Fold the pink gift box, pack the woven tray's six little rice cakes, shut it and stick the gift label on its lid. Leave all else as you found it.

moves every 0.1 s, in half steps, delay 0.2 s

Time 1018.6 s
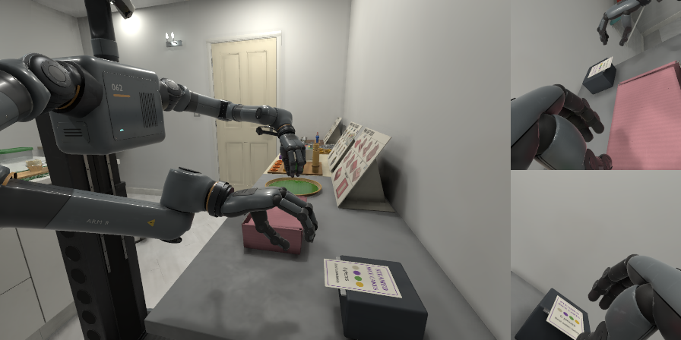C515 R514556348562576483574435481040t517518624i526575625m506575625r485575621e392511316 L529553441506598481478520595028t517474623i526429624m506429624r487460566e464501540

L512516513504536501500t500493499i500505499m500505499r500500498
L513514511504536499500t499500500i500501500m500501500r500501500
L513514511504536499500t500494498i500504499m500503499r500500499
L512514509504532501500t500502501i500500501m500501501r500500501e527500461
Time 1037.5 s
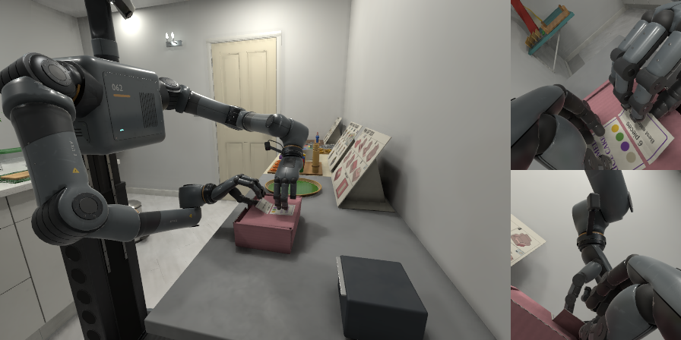C515 R499567421586545477544411491019t517527624i525563625m506563625r486563621e411547353 L517567414501600498530501595024t517473623i525433625m506433624r487460567e479509509

Rt500501499 L482512502
Rt500502499 L494516500
L498518499
Rt500502500 L500518500
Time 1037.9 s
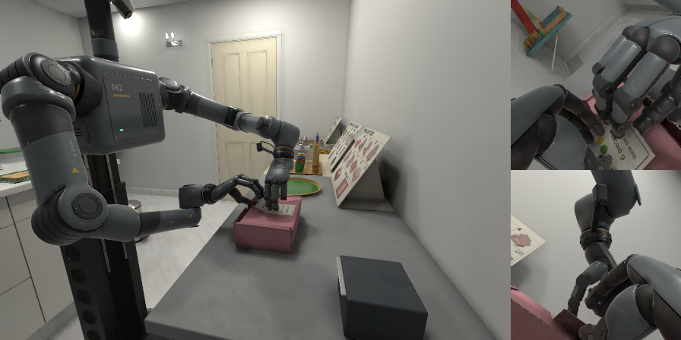C515 R499567421587545477544411491019t517527624i525563625m506563625r486563621e411546353 L512569414501600498530501595024t517473623i525433625m506433624r487460567e477510513

Rt500502500 L499522502
Rt500503500
L499522502
Rt500503499
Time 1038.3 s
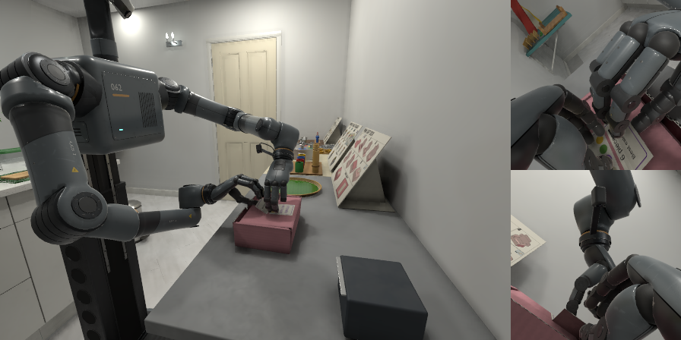C515 R499567421587544477544410491019t517528624i525563625m506563625r486563621e411546354 L512570414501600498530501595024t517474623i525433625m506433624r487460567e477511512

Rt500503499
Lt499498501m500500501
R498496499499500496500
R495492502498500489500
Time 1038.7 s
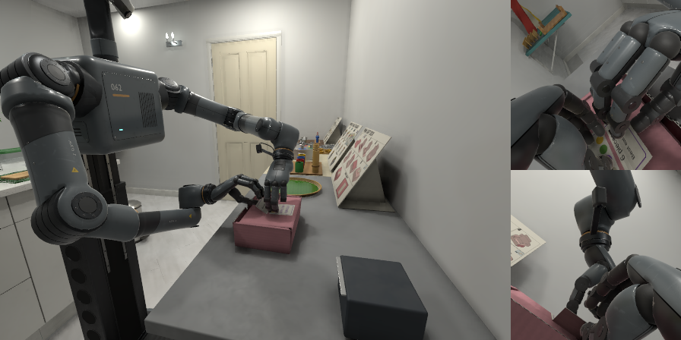C515 R499567421587544477544410491017t517530624i525563625m506563625r486563621e411546354 L512570414501600499530501596024t517474623i525433624m506433624r487460567e477511512

R492490504495500485500 Lt499498500
R490486503495500483500t500504499
R490484503495500483500t500502500e510496502 Lm500499500
R493484502497500486500t500499500e512496502
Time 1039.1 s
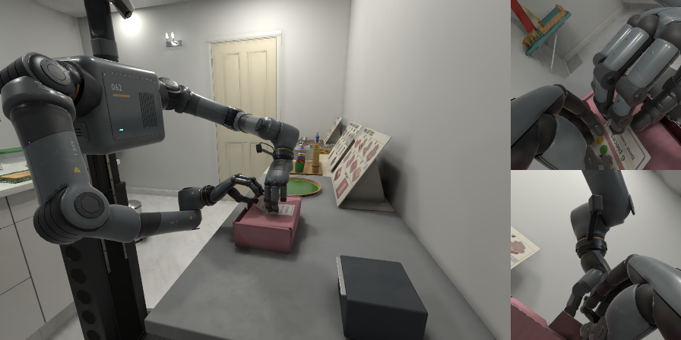C515 R497565422590536476536407493016t517530623i525563625m506563625r486563621e412546354 L512570414501600499530501596024t517474624i525433625m506434625r487460567e477511512

R495486502496500492500 Lt500498499
R495488502498500495500t500499500
R498492499
R501498498 Lm500499501
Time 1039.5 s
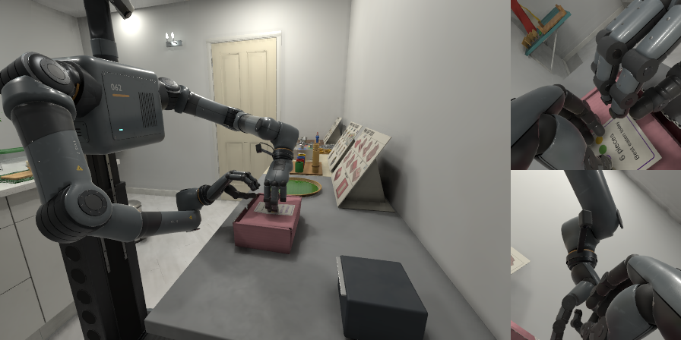C515 R495561423593528475527404496016t517530623i525563625m506563625r486563621e413546354 L511570414501600499530501596024t516473624i525433625m506433624r487460567e477511512

hold
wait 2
R505502498 Lm500498501
R508504496
hold
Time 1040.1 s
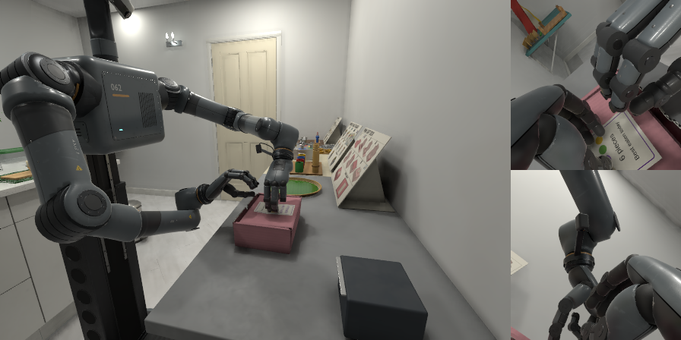C515 R494560423593527475527404496016t517530623i525563625m506563625r486563621e413546354 L511570414501600498530501595024t516474623i525433624m506434624r487460567e477511512

Lt501497500
hold
hold
R490498498t500498500i500502500m500502500r500502500 L501512503
R474496497t500497500i500503500m500503500r500503500 L499500502
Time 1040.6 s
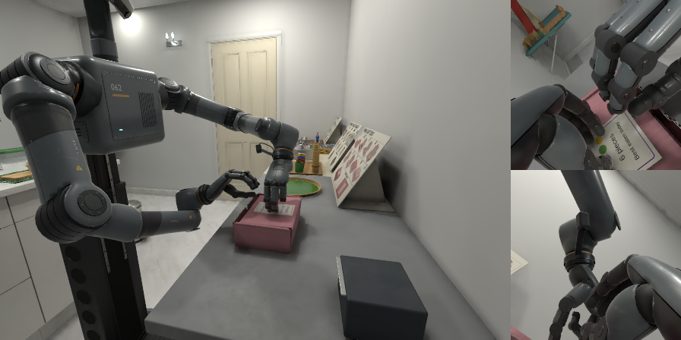C515 R495560422593527475526404496016t517530623i525563625m506563625r486563621e413546354 L511570414501600498530501595024t516474623i525433625m506434624r487460567e477511512

R458492487t500493500i501507500m500507500r499507500 L495492502m500498501
R447488475t500497500i500503500m500503500r500503500 L487484506
R448486460t500494500i501506500m500506500r499506500 L474482514t500501500m500501500e496486524
R454488450t500498500i500502500m500502500r500502500 L465490519t500502500
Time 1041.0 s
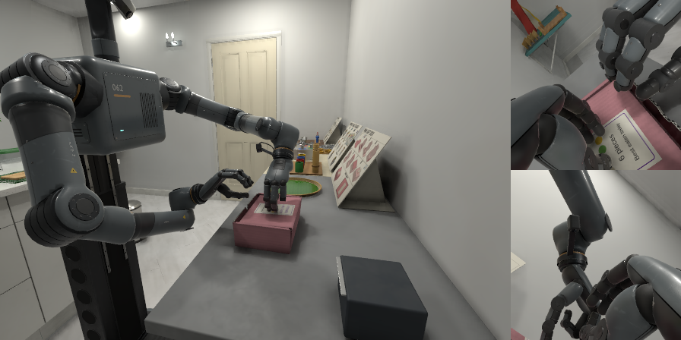C515 R489559420593527475527404496026t517526623i525568625m506568625r486568621e410546351 L511569415500600499530501595022t517471623i525433625m506432625r487460567e477511513

R460490447t500493500i501507500m500507500r499507500 L465500519
R465492451t500498500i500502500m500502500r500502500e476476455 L470510517
R469494461t500493500i501506500m500507500r499506500 L481516512
R479496471t500489500i501510500m500510500r499510500 L489520507
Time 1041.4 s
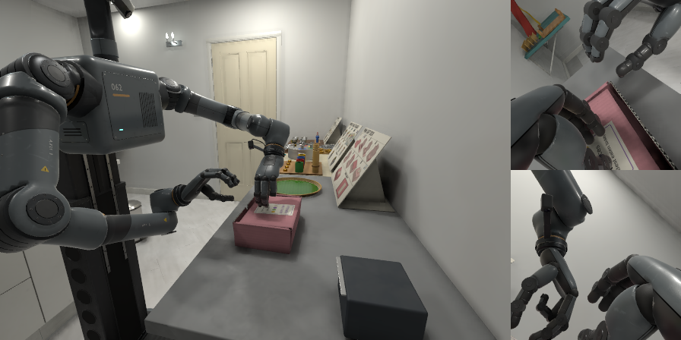C515 R479556410593527475527404496036t517521623i526573625m506573625r485574621e403542341 L504567418501600498530501595023t517473623i525433625m506433625r487460567e475509519

R488498485t500488500i501511500m500512500r499512500 L497522503
Ri501508500 L499522502
R500500500
Rm500501500 L501520503m500499500
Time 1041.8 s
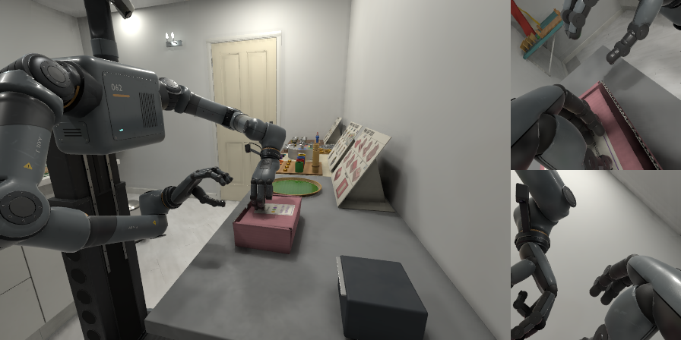C515 R475555405593527475527404496058t517510623i527584625m506585625r484585622e400538335 L502570419501600498530502595024t517473623i525433625m506434624r487460567e474510521

hold
hold
L501502503
L501484503
L504458501t500496500i500502500m500502500r500500499
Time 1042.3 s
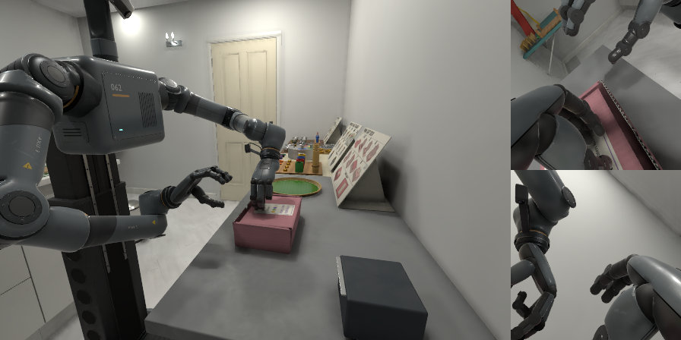C515 R474555405593527475527404496062t516507623i527586625m506586625r484587621e400538335 L502570419501600498530501595024t517473623i525433625m506433624r487460567e474510521

L504440508t500504500i500497500m500497500r500500499
L511442534496494499500i500496500m500496500r500501500
L524452562494488498500t500504500i500497500m500497500r500500501e477464558
L533462584492486497500t500507500i501494500m500494500
